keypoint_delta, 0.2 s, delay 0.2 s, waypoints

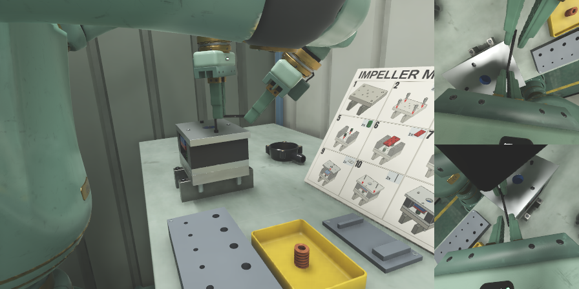R 66 94 526, -62 74 25, 37 0 93, 12. L -2 87 551, 0 100 0, -37 0 -93, 5. Base. Camera 287, -2 27 96, 100 7 0

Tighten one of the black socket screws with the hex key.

R494498486505501518507501508 L500501502502501504500501494 B500500500
